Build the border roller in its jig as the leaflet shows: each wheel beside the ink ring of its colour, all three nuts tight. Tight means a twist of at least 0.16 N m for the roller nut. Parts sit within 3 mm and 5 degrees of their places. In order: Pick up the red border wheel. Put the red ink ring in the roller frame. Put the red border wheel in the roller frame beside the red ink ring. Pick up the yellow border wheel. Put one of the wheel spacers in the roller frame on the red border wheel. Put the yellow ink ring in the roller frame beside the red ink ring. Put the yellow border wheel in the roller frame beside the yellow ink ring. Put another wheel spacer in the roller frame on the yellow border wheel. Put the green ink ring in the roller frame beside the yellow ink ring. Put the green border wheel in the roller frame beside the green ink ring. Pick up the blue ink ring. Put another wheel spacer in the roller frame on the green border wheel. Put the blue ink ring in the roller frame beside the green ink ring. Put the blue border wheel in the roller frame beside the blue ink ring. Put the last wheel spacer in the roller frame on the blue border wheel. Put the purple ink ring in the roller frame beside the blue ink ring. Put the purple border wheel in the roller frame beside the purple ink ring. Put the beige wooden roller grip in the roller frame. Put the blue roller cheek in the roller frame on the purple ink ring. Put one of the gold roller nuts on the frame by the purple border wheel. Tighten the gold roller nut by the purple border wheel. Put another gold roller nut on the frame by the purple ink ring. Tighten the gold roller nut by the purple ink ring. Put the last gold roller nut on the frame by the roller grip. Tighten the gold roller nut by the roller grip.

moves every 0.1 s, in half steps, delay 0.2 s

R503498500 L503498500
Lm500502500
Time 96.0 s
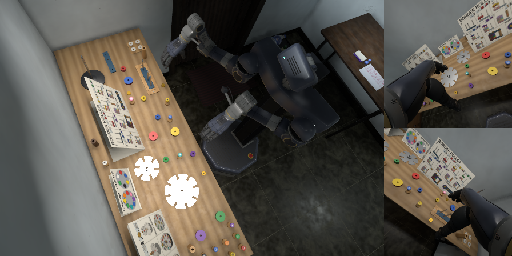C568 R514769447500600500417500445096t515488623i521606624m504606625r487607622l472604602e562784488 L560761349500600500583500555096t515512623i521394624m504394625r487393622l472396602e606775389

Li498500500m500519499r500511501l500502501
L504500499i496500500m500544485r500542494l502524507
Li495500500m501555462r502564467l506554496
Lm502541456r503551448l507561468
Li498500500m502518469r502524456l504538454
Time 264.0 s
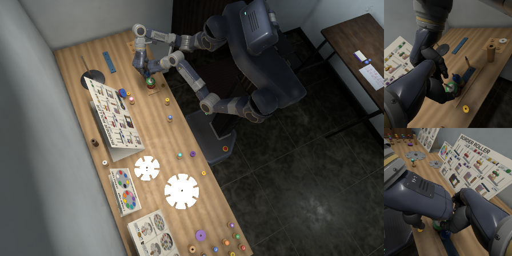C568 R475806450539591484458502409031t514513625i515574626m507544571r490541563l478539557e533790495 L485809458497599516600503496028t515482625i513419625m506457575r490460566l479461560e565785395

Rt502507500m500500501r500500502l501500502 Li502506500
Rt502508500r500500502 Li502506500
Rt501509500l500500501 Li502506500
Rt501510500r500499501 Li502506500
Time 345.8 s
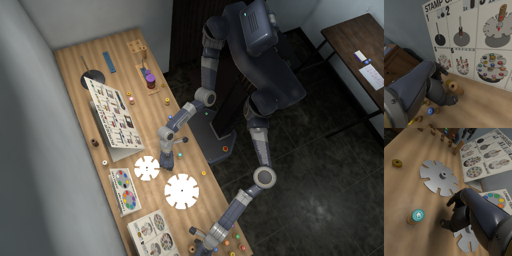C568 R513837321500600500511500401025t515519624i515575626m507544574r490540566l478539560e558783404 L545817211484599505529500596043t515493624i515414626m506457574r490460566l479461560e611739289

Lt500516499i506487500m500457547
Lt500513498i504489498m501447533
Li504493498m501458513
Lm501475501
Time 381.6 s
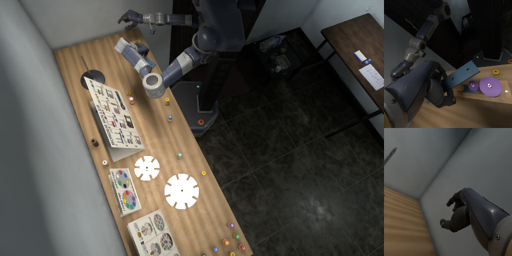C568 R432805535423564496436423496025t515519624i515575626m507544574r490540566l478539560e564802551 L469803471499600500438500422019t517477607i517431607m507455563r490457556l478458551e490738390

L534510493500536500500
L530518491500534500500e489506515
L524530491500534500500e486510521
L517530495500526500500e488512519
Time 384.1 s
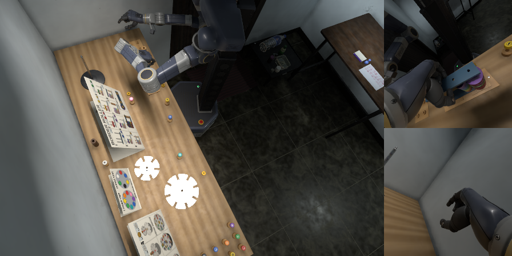C568 R432805535423564496436423496025t515519624i515575626m507544574r490540566l478539560e564801551 L472815466501600497410500457019t516477607i517431608m507455563r490457556l478458551e485743399

L501506501
L503508500
L501508499
L500508500
L501508501
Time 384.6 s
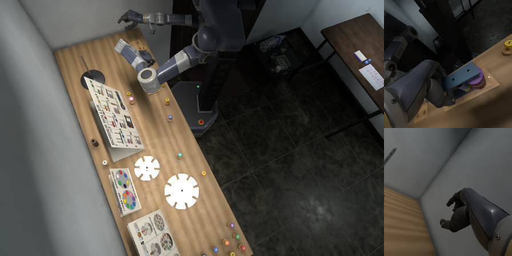C568 R432805535423564495436423496025t515519624i515575626m507544574r490540566l478539560e564801551 L472817467501600497410500457019t516477607i517431608m507455563r490457556l478458551e485744399

L501510501
L501498501
hold
L503494500
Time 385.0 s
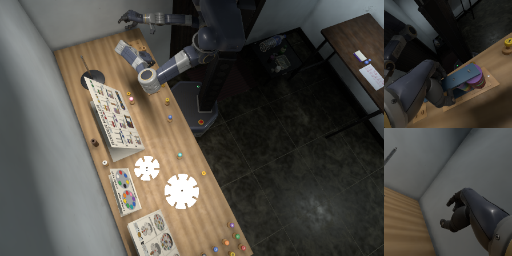C568 R432805535423564496436423496025t515519624i515575626m507544574r490540566l478539560e564801551 L472819466501600497410500457019t516477607i517431608m507455563r490457556l478458551e485745400

hold
hold
hold
hold
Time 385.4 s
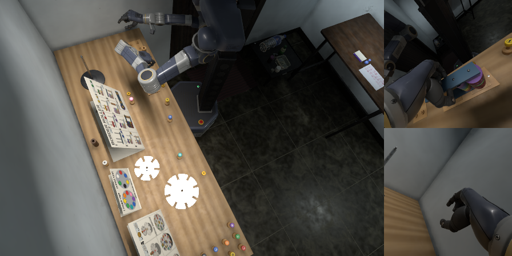C568 R432805535423564496436423496025t515519624i515575626m507544574r490540566l478539560e564801551 L472818466501600497410500457019t516477607i517431608m507455563r490457556l478458551e485745399

hold
L501500499
hold
L504500499500502500500
L504500502
L504500502500500500500
L503500503
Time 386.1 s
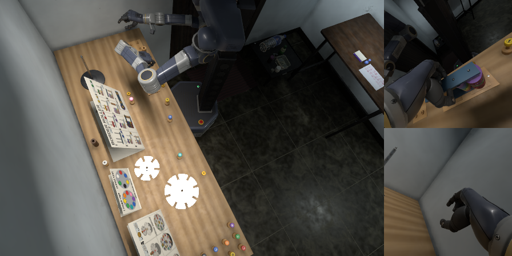C568 R432805535423564496436423496025t515519624i515575626m507544574r490540566l478539560e564801551 L472819466501600497409500458019t516477607i517431608m507455563r490457556l478458551e485745399

L503500503
L500500503
L499500501
hold
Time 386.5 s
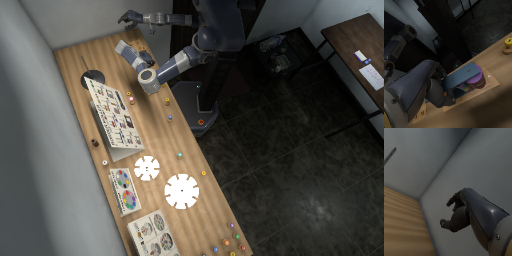C568 R432805535423564496436423496025t515519624i515575626m507544574r490540566l478539560e564801551 L472819467501600497410500457019t516477607i517431608m507455563r490457556l478458551e485746400

L500500500
hold
L501502499
hold
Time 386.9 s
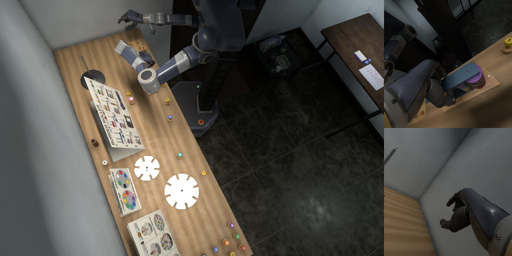C568 R432805535423564496436423496025t515519624i515575626m507544574r490540566l478539560e564801551 L472819467501600497410500457019t516477607i517431608m507455563r490457556l478458551e485746400

L504500499
L503500500
hold
hold
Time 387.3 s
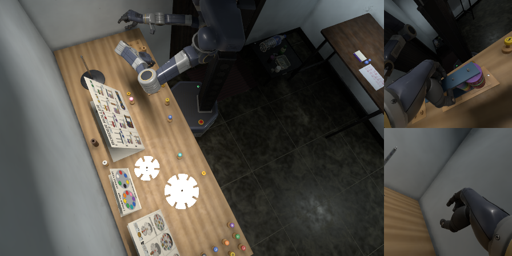C568 R432805535423564496436423496025t515519624i515575626m507544574r490540566l478539560e564801551 L472820466501600497410500457019t516477607i517431608m507455563r490457556l478458551e485746400

hold
L503500500t501491496
L503504500
L503506500
L501504501
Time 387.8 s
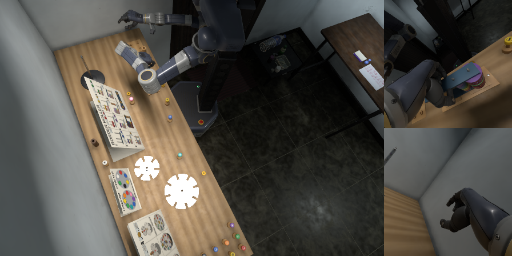C568 R432805535423564496436423496025t515519624i515575626m507544574r490540566l478539560e564801551 L472821466501600497410500457019t516477607i517431608m507455563r490457556l478458551e485747400

L501502501
hold
L503498500
hold
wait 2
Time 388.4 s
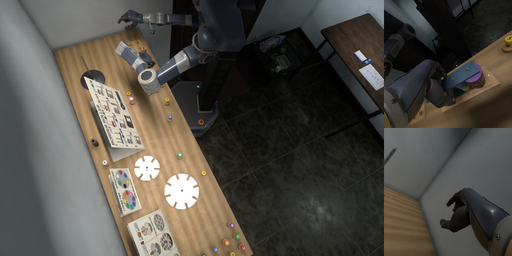C568 R432805535423564495436423496025t515519624i515575626m507544574r490540566l478539560e564801551 L472821466501600497409500457019t517477607i517431608m507455563r490457556l478458551e485747400

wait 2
Lt500492497i501509497
Lt500496499i501505499
Lt500501500i500501500
Lt500502500i500498500
Lt500503500i500497500
Lt499504500i500496500
Lt499505500i499494499m500501503r500502502l500501502
Lt499503500m500501507r500501504l500501503
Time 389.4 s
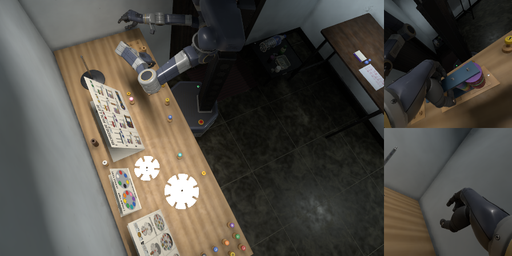C568 R432805535423564496436423496025t515519624i515575626m507544574r490540566l478539560e564801551 L472821467501600497410500457024t516480607i517428608m507455563r490457556l478458551e485747400

Lt500501500i499497500m500502507r500502507l501502506
Lm500500506l500501504
Lm500500505r500500504
Lr500500502l500500502
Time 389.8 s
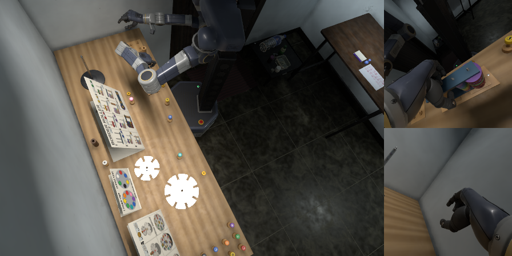C568 R432805535423564495436423496025t515519624i515575626m507544574r490540566l478539560e564801551 L472821466501600497410500457028t516483607i516423608m507457570r490459562l478460556e485747400

Lr500500502
hold
Lr500500502l500500502
L503488500r500501501
L503466500
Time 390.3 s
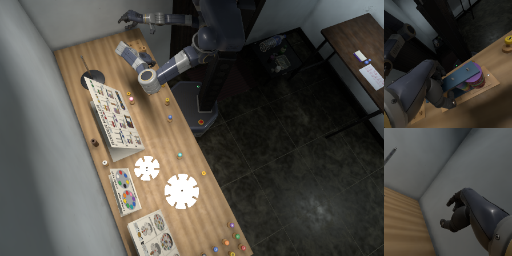C568 R432805535423564495436423496025t515519624i515575626m507544574r490540566l478539560e564801551 L472821466501600497410500457028t516483607i516423608m506457574r490459565l478460558e485747400

L500448500500496500500l501501501
L499438496500490500500e505468482
R512496486500498497500 L499438490500480500500l501500500e512468472
R524494467500492492500 L499446482500472500500e523476463
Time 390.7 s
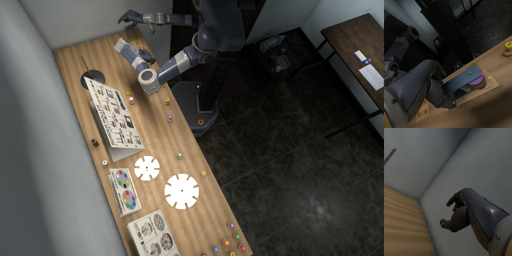C568 R432805535423564495436423496025t515519624i515575626m507544574r490540566l478539560e564801551 L472811466501600497411499454028t516483607i516423608m506457574r490460566l479461560e485742397

R532494443502486485500 L497458473500466500500e533478453
R536496426504482478500 L494468464500464500500
R534500419505478473500 L492478459500464500500
R535502414505476473500 L493486454500466500500
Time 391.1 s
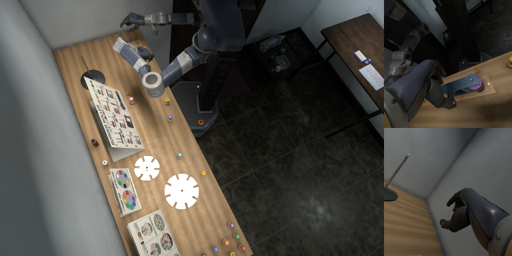C568 R438805524432573490428431489025t515519624i515575626m507544574r490540566l478539560e564800557 L471801460502600497425499434028t516483607i516423608m506457574r490460566l479461559e492737387

R531502409505476476500 L493492452500466500500
R526500408507474478500 L493494452500464500500e550494460
R521500405507474478500 L494498449500464500500e548490464
R514502403508472479500e440516441 L492500444500466500500
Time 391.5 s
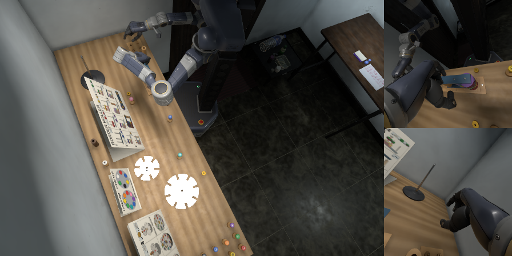C568 R444806506448583483421445474025t515519624i515575626m507544574r490540566l478539560e558802558 L469799451502600498443499418028t516483607i516423608m506457574r490460566l479461559e500737380

R507502401509472481500 L492502444500466500500
R503498397511472482500 L492504444500464500500
R500498397511472485500 L492504447500464500500
R498498401511472485500 L489502450499466501500
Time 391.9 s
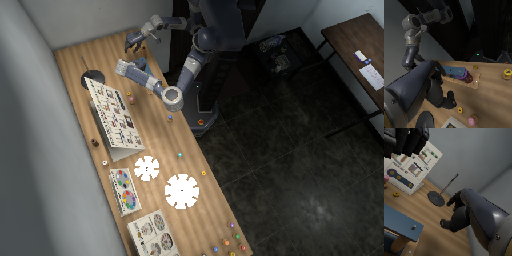C568 R447807483466592480421460454025t515519624i515575626m507544574r490540566l478539560e546805546 L467799439503600499468500405028t516483607i516423608m506457574r490460566l479461559e512735372

R495502404511472485500 L489504450499466501500
R495508404512472486500 L491504449500464500500e542498486
R498522407512472486500 L491502449500464500500e540492487
R498534412513472488500 L488500449499464501500
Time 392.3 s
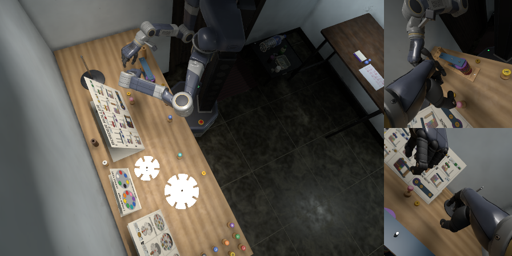C568 R447808458483597484431476432025t515519624i515575626m507544574r490540566l478539560e528802523 L464801425503600500498500400028t516483607i516423608m507457574r490460566l479461559e526736366

R494548426515474489500 L488500451499466501500
R497562440513476491500 L489500453500466500500
R499574457512478492500 L488502451500464500500e533498494
R500582473512480492500 L488502451499464501500e528496495
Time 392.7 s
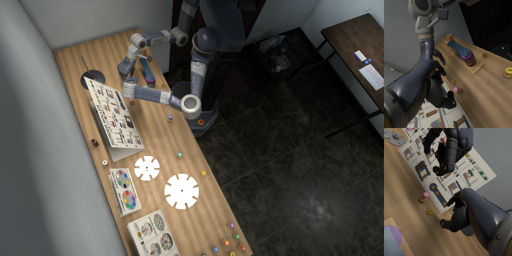C568 R446819440495600493445491417025t515519624i515575626m507544574r490540566l478539560e519795512 L461801413503600500526500403028t516483607i516423608m506457574r490460566l479461559e535736364

R502574487509486495500 L489502450499466501500e524498497
R501558499504492499500 L489504450500466500500e527500497
R501534504 L488504451500464500500e523498498
R504514504500500500500 L485502451499464501500e516500499
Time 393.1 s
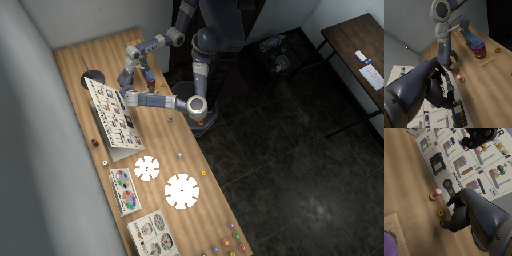C568 R447833436500600500455500411025t515519624i515575626m507544574r490540566l478539560e515793510 L458802403503600501548499412028t516483607i516423608m506457574r490460566l479461559e540735364

R503502503 L484502453499466501500e513496499
L485504454499466501500e510494499
L486502456500464500500e513494499
L488500457500464500500e513492499
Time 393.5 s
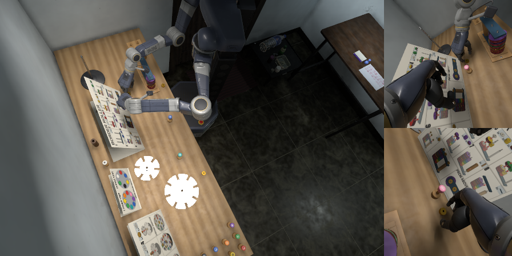C568 R447837436500600500456500410025t515519624i515575626m507544574r490540566l478539560e515793510 L454803391502600502573499431028t516483607i516423608m506457574r490460566l479461559e544734363

L489502461499466501500e510488499
Re500496497 L491504467499466501500
L494502476500470500500
L498500486499478501500
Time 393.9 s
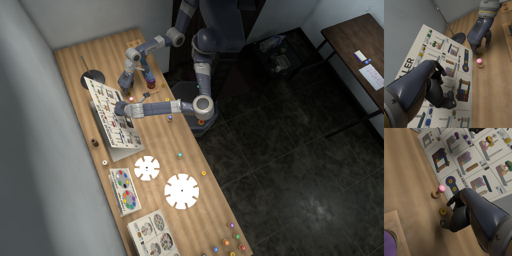C568 R447837436500600500456500410025t515519624i515575626m507544574r490540566l478539560e515793510 L451804381502600502589500453028t516483607i516423608m506457574r490460566l479461559e546731363

L502502496499488501500
hold
hold
hold
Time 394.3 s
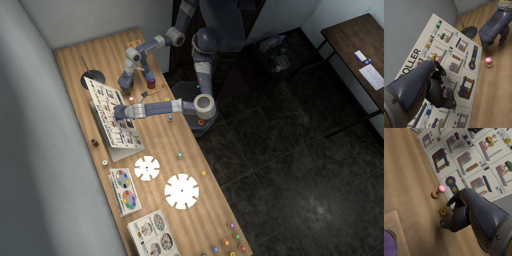C568 R447837436500600500456500410025t515519624i515575626m507544574r490540566l478539560e515793510 L450805379501600502593500463028t516483607i516423608m507457574r490460566l479461559e547730363

hold
hold
L501498504
hold
L501498504
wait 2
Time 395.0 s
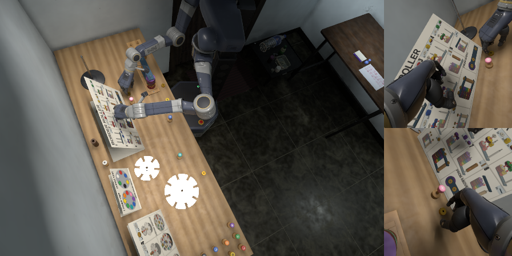C568 R447837436500600500456500410025t515519624i515575626m507544574r490540566l478539560e515793510 L450805380501600502593500463028t516483607i516423608m506457574r490460566l479461559e547730363

Ri500501500
Rt500496501i501506501m499500506
Rt500486502i503516502m498503524
Rt500476501i505525500m498525544
Rt501474498i507523498m501557543
Ri505514497m501559526
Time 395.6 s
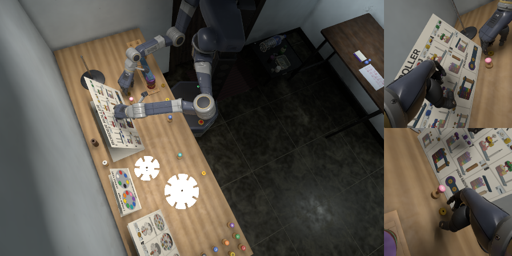C568 R447837436500600500456500410040t514510626i517587627m505544590r490540566l478539560e515793510 L450805380501600502593500463028t516483607i516423608m506457574r490460566l479461559e547730363

Rm501535506
Rt500497499m501515499
hold
Ri501501500m500503500
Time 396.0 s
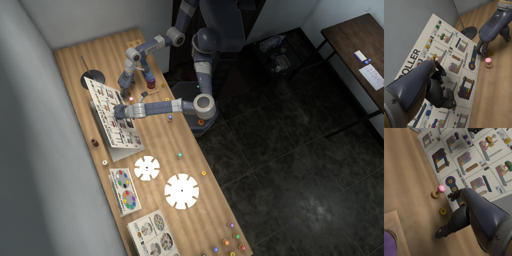C568 R447837436500600500456500410096t515488623i523605624m506603625r490540566l478539560e515793510 L450805380501600502593500463028t516483607i516423608m506457574r490460566l479461559e547730363

hold
Rt500506502i500497501m500496501
Rt500515502i500489501m500488501
Rt500515501i500488500m500488500
Rt500511500i500490500m500489500
